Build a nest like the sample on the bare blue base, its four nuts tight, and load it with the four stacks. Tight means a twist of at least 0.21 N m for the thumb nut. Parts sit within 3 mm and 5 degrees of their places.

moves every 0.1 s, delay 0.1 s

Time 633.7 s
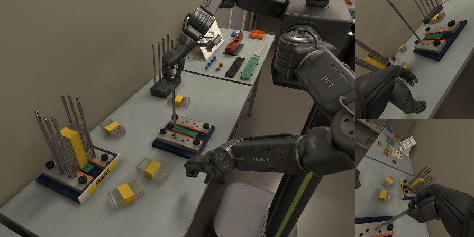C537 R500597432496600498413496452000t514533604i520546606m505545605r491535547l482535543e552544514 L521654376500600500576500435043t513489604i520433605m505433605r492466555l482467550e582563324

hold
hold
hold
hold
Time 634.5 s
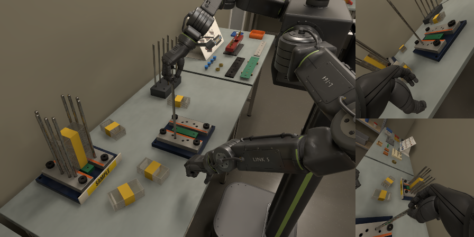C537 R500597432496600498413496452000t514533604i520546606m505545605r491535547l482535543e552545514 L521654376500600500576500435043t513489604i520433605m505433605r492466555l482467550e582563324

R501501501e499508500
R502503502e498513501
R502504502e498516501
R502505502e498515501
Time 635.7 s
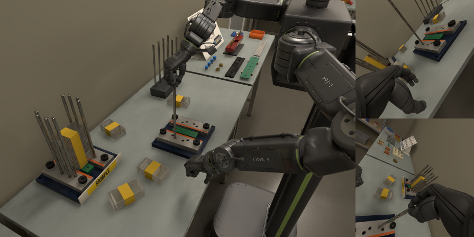C537 R502601432496600498413495452000t513536603i520546605m505542604r491536547l482535543e551555516 L521654376500600500576500435043t513489604i520433605m505433605r492466555l482467550e582563324

hold
hold
R502500501
R502502501
R503503501
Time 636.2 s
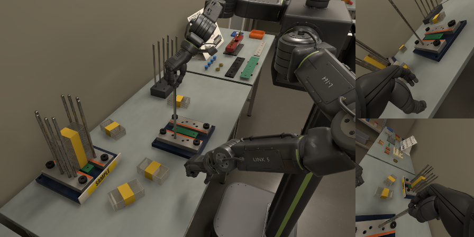C537 R502602432496600498413496452000t513536603i520546605m505542604r491536547l482535543e551555516 L521654376500600500576500435043t513489604i520433605m505433605r492466555l482467550e582563324

R503503501
R502502501
hold
hold
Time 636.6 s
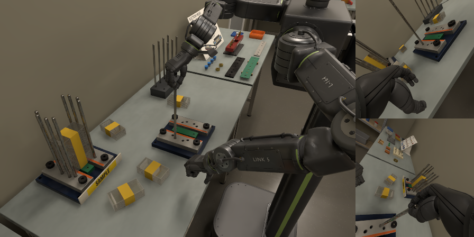C537 R502603433496600498413495452000t513536603i520546605m505542603r491536547l482535543e551556516 L521654376500600500576500435043t513489604i520433605m505433605r492466555l482467550e582563324

hold
R502500500t501506498i499496498m500499499
Rt500498500i500501499m500505501r500500501l501499503
Rt500490501i501508500m500512502r500499505l501497504
Rt499487501i501509500m500514502r501498508l500499503
Ri500508500m500512501l499499502
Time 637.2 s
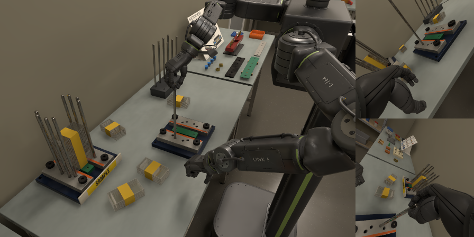C537 R502603433496600498413496452006t513531603i521550605m505548604r491535550l483533546e551556516 L521654376500600500576500435043t513489604i520433605m505433605r492466555l482467550e582563324

Rm500505500l500500504
Ri499501500
hold
Rm500499500
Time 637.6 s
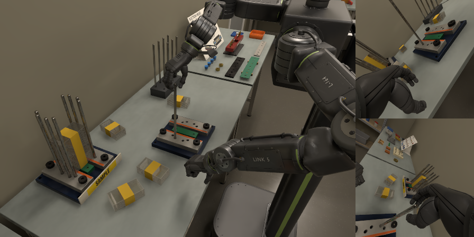C537 R502603433496600498413496452020t512523604i520556605m505556605r492534555l483533550e551556516 L521654376500600500576500435043t513489604i520433605m505433605r492466555l482467550e582563324

hold
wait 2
R502497501
R502494501
R502489501501500499500
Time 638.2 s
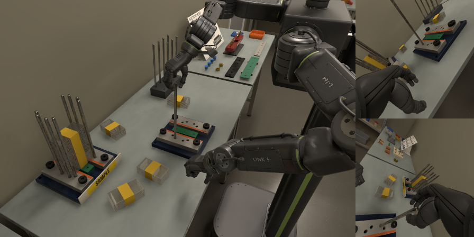C537 R502603433496600498413496452020t512523604i520556605m505555605r492534555l483533550e551556516 L521654376500600500576500435043t513489604i520433605m505433605r492466555l482467550e582563324

R502485501501500498500
R501483501501500497500
R501482501501500497500
R501485500
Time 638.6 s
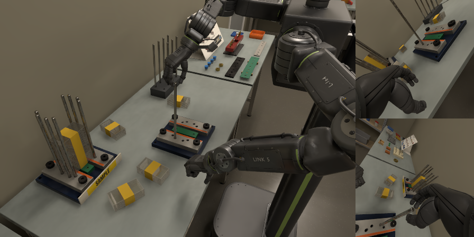C537 R502598433499600499412498452020t512523604i520555605m505555605r492534555l483533550e551554516 L521654376500600500576500435043t513489604i520433605m505433605r492466555l482467550e582563324

R501489500
hold
hold
hold
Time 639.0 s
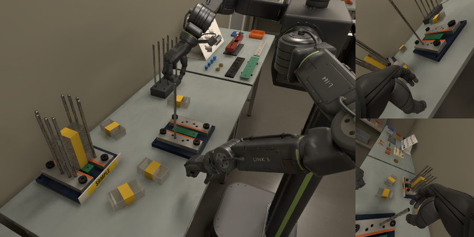C537 R502595433500600499412500452020t512523604i520555605m505555605r492534555l483533550e551552515 L521654376500600500576500435043t513489604i520433605m505433605r492466555l482467550e582563324

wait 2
R501499505t500497500i500503500m500503500
R499499512500501500500
R496498523500503500500
R492498533500504500500
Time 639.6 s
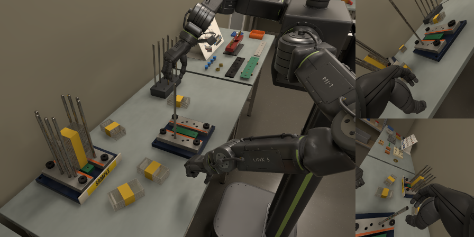C537 R502595435500600500412500452025t512520604i520558605m505558605r492534555l483533550e552552516 L521654376500600500576500435043t513489604i520433605m505433605r492466555l482467550e582563324

R490498543500506500500e509498526
R488499550500507500500
R487499554500507500500
R487500556500508500500
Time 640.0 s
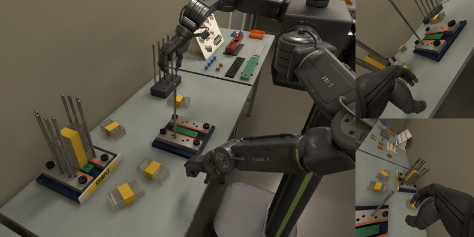C537 R497595449500600499409500458026t512520604i520558605m505558605r492534555l483533550e555551525 L521654376500600500576500435043t513489604i520433605m505433605r492466555l482467550e582563324

R486500557501508500500
R486500558501508500500
R485500558501508500500
R485499558500508500500e516500523
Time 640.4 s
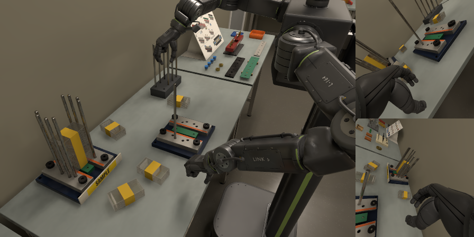C537 R492595469500600500406500467026t512520604i520558605m505558605r492534555l483533550e560553536 L521654376500600500576500435043t513489604i520433605m505433605r492466555l482467550e582563324

R486498557500508500500
R487497557500508500500
R486498558500508500500
R485499558500508500500
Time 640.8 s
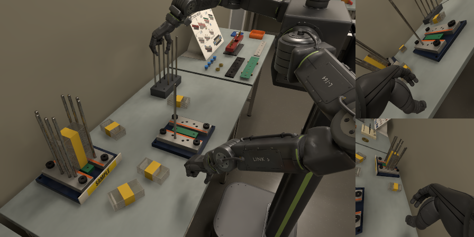C537 R486594489500600499403500476026t512520604i520558605m505558605r492534555l483533550e565553544 L521654376500600500576500435043t513489604i520433605m505433605r492466555l482467550e582563324

R485499558501508500500
R486499556501507500500
R487500555501507500500e508501508
R488502553500507501500e507502507
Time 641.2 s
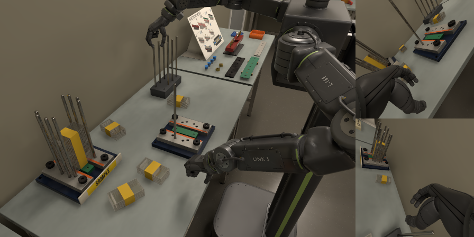C537 R481594508501600500401501485026t512520604i520558605m505558605r492534555l483533550e569555549 L521654376500600500576500435043t513489604i520433605m505433605r492466555l482467550e582563324

R490505549500506501500
R492507544500505501500
R494508535
R496509527501502500500
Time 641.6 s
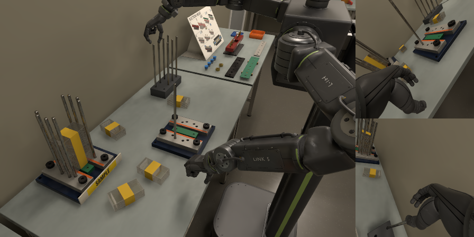C537 R477596525500600499400500491026t512520604i520558605m505558605r492534555l483533550e571556551 L521654376500600500576500435043t513489604i520433605m505433605r492466555l482467550e582563324

R497508518
R499506511
hold
R501501502
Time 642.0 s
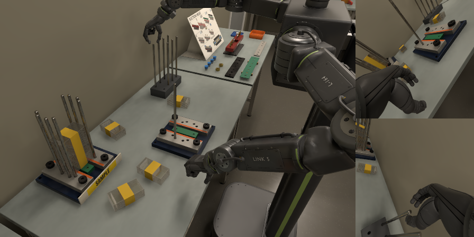C537 R475599531501600500400501493026t512520604i520558605m505558605r492534555l483533550e571558551 L521654376500600500576500435043t513489604i520433605m505433605r492466555l482467550e582563324

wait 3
R502501501
R502503501
R502508501
R502511501
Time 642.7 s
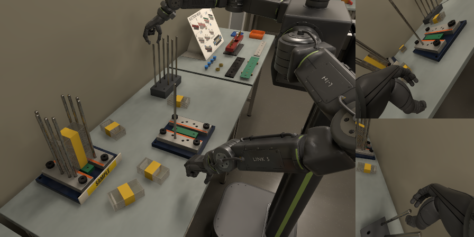C537 R475600531500600500400500493026t512520604i520558605m505558605r492534555l483533550e571559551 L521654376500600500576500435043t513489604i520433605m505433605r492466555l482467550e582563324

R502513502
R501513502
R501511502
R501508501
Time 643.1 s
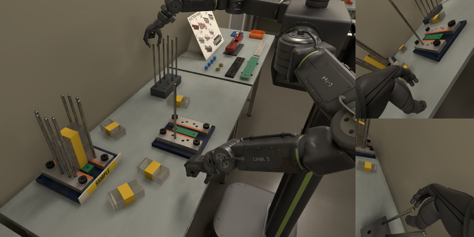C537 R475604531500600500400500493026t512520604i520558605m505558605r492534555l483533550e571561551 L521654376500600500576500435043t513489604i520433605m505433605r492466555l482467550e582563324

hold
hold
hold
Rt500502500i500498500m500498500
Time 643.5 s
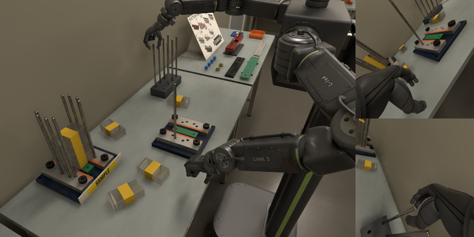C537 R475606532500600500400500493026t512520604i520558605m505558605r492534555l483533550e571562551 L521654376500600500576500435043t513489604i520433605m505433605r492466555l482467550e582563324

Rt500504500i500496500m500496500
Rm500496500
Rt500503500i500496500m500496500
Rt500503500i500496500m500496500
Ri500496500m500496500
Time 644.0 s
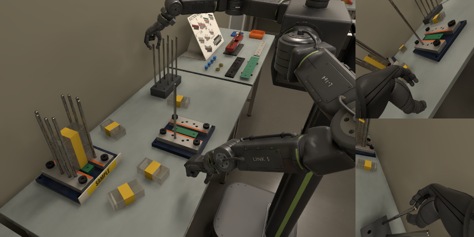C537 R475606532500600500400500493017t512524604i520554605m505554605r492534555l483533550e571562551 L521654376500600500576500435043t513489604i520433605m505433605r492466555l482467550e582563324

Rt500503500i500496500m500496500
Rt500503500i500496500m500496500
Rt500503500i500496500m500496500
Rt500503500i500496500m500496500
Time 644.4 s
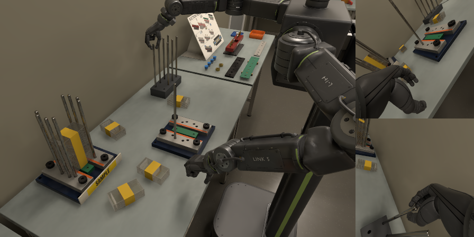C537 R475606532500600500400500493009t512527604i520549605m505549605r492534555l483533550e571562551 L521654376500600500576500435043t513489604i520433605m505433605r492466555l482467550e582563324

Rt500503500i500495500m500495500
Rt500503500i500495500m500495500
Rt500501500i500499500m500500499
Rt501506498i499499498m500499498r500500499l500500499
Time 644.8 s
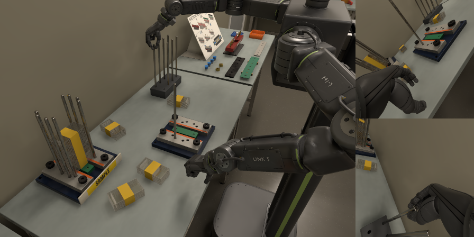C537 R475606532500600500400500493003t512529605i520545606m505544606r492534555l483533550e571562551 L521654376500600500576500435043t513489604i520433605m505433605r492466555l482467550e582563324

Rt501511496i499497498m500497498r500500497l500500498
Rt501511496i499496498m500496498
Ri499494498m500495498l500500498
Rr500500498l500500498
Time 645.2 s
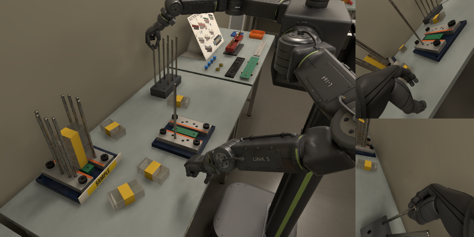C537 R475606532500600500400500493001t513531603i520546605m505544604r492534553l483533548e571562551 L521654376500600500576500435043t513489604i520433605m505433605r492466555l482467550e582563324

Rr500500498
Rr500500498l500500498
Rr499500498
hold
Rt501509497r500501498l500500498
hold
R502497501
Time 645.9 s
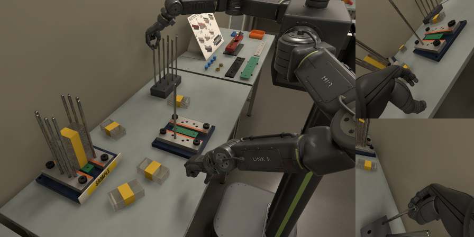C537 R475606532500600500400500493001t513531603i521545605m505544604r492534549l482533545e571562551 L521654376500600500576500435043t513489604i520433605m505433605r492466555l482467550e582563324

R501494500
R501490500i498493497r499501499l500501499
R502486500
R502482500
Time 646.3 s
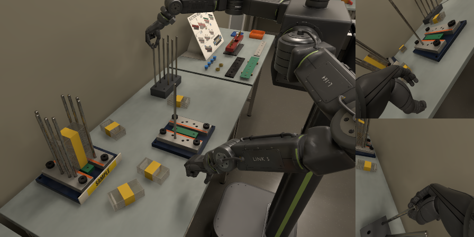C537 R475605532500600500400500493000t513531603i521545605m505544604r492535548l482534544e571562551 L521654376500600500576500435043t513489604i520433605m505433605r492466555l482467550e582563324

R502479500e499488499
R502477500e500487499
R502477500e499487498
R502478498
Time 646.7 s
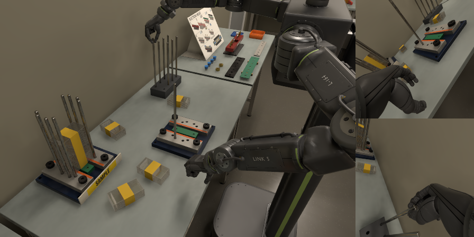C537 R475598531500600500400500493000t513531604i521545605m505544604r491535547l482534543e571558551 L521654376500600500576500435043t513489604i520433605m505433605r492466555l482467550e582562324

R503481496
R503484491500499500500
R505489486500498500500
R505492479500497500500
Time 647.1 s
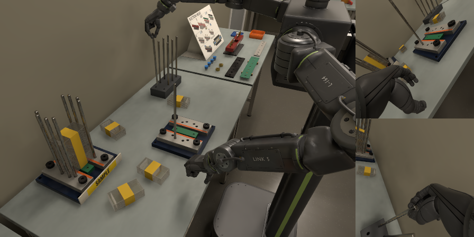C537 R475592529500600500400500492000t513531604i521545605m505544604r491535547l482534543e571555550 L521654376500600500576500435043t513489604i520433605m505433605r492466555l482467550e582563324

R506495473500496500500
R507498466499495500500
R508499461499495500500
R509499456499494500500
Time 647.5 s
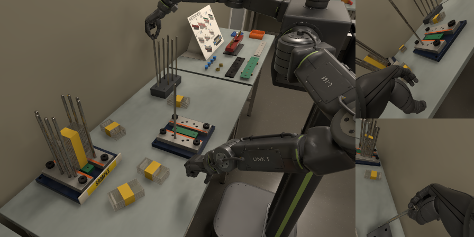C537 R477591520500600500401500487000t513531603i521545605m505544604r491535547l482534543e570554549 L521654376500600500576500435043t513489604i520433605m505433605r492466555l482467550e582563324

R508499452500494500500e490496489
R508499450500493500500e489495487
R508499449500493500500e488495485
R509500449500493500500e487497484
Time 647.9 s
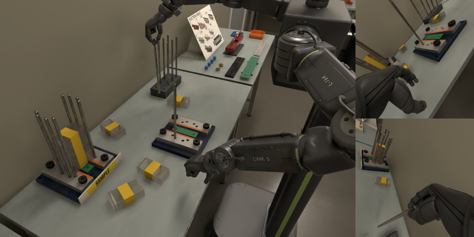C537 R479591503500600500402500480000t513531603i521545605m505544604r491535547l482534543e567553546 L521654376500600500576500435043t513489604i520433605m505433605r492466555l482467550e582563324

R509499449500493500500e487498483
R509499450499493500500e486498481
R510499450499494500500e486498480
R511499449499494500500e486498478
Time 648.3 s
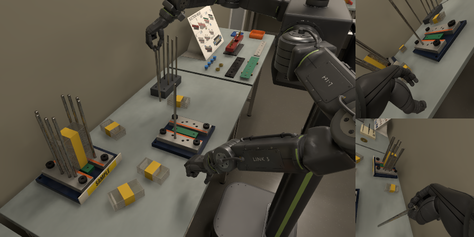C537 R481591485500600500404500472000t513531603i521545605m505544604r491535547l482534543e563552541 L521654376500600500576500435043t513489604i520433605m505433605r492466555l482467550e582563324

R511498449500494500500e486497476
R512498449500493500500e486497475
R513498450500493500500e487497475
R515498450499493501500e488497475
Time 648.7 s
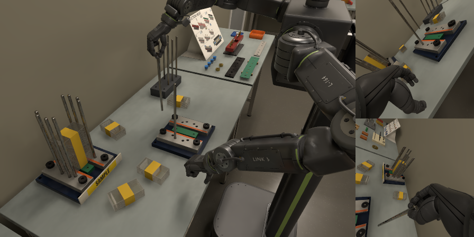C537 R485591465501600500407501464000t513531603i521545605m505544604r491535547l482534543e557550531 L521654376500600500576500435043t513489604i520433605m505433605r492466555l482467550e582563324

R516499451499493501500
R517500453499494500500
R517502456500494500500
R517505461500495500500
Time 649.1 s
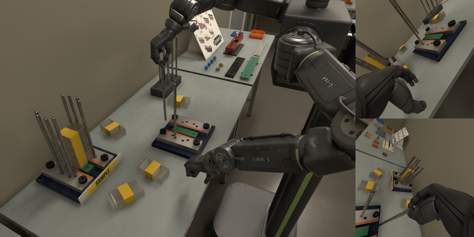C537 R490591450500600500409500458000t513531603i521545605m505544604r491535547l482534543e554550524 L521654376500600500576500435043t513489604i520433605m505433605r492466555l482467550e582563324

R517508467500495500500
R515510473500496500500
R513510478499497500500
R509508485499498500500
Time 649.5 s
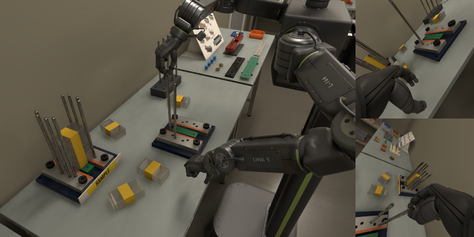C537 R495594439501600500412501453000t513531603i521545605m505544604r491535547l482534543e552551517 L521654376500600500576500435043t513489604i520433605m505433605r492466555l482467550e582563324

R507505490
R504502496500499500500
hold
R502499500
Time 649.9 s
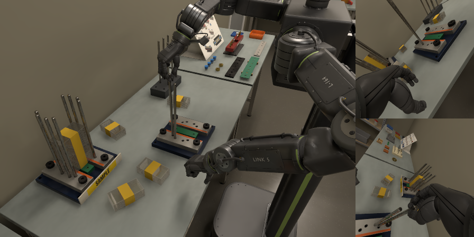C537 R497596435501600500413501451000t513531603i521545605m505544604r491535547l482534543e551552515 L521654376500600500576500435043t513489604i520433605m505433605r492466555l482467550e582563324

hold
Rt502510497m500498499r500501499l500501499
hold
hold
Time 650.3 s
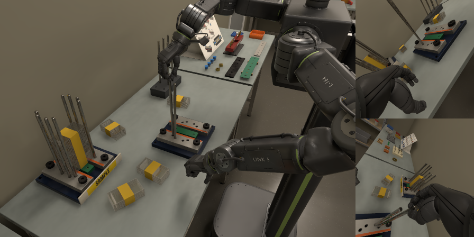C537 R497596435501600500413501451000t513532604i521545605m505544604r491536547l482535543e551552515 L521654376500600500576500435043t513489604i520433605m505433605r492466555l482467550e582563324

hold
R502499501
hold
hold
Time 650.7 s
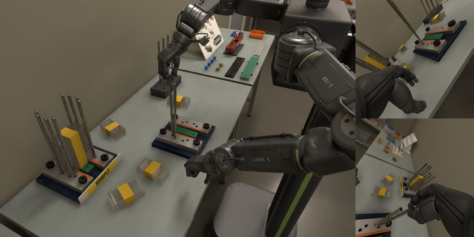C537 R497596435501600500413501451000t513532604i521545605m506544604r491536547l481535542e551552515 L521654376500600500576500435043t513489604i520433605m505433605r492466555l482467550e582563324

R502500502
R502501504
R502501506
R502501506
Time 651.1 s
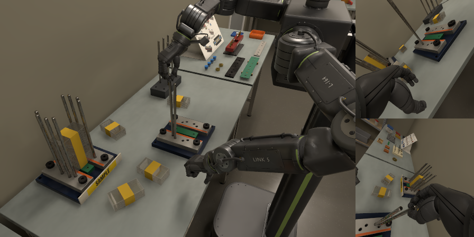C537 R497597436501600500413501451000t513532604i521545605m506544604r491536547l481535542e551553515 L521654376500600500576500435043t513489604i520433605m505433605r492466555l482467550e582563324

hold
hold
hold
hold
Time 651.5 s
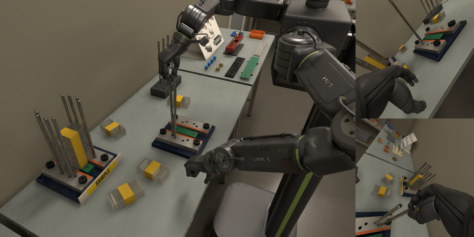C537 R497597437501600500413501451000t513532604i521545605m506544604r491536547l481535542e551553517 L521654376500600500576500435043t513489604i520433605m505433605r492466555l482467550e582563324

hold
hold
hold
R501500501
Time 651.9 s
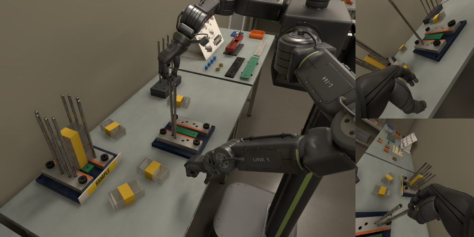C537 R497597437501600500413501451000t513532604i521545605m506544605r491536547l481535542e551553517 L521654376500600500576500435043t513489604i520433605m505433605r492466555l482467550e582563324

R501502501
R501503501
R501504501
R501505501
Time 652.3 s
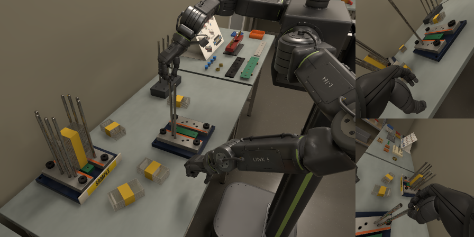C537 R497598437501600500413501451000t513532604i521545605m506544605r491536547l481535542e551553517 L521654376500600500576500435043t513489604i520433605m505433605r492466555l482467550e582563324

R502505501
R504505500t500507497i498496499m499496498e500500500
R506504499e500499500
R507504499
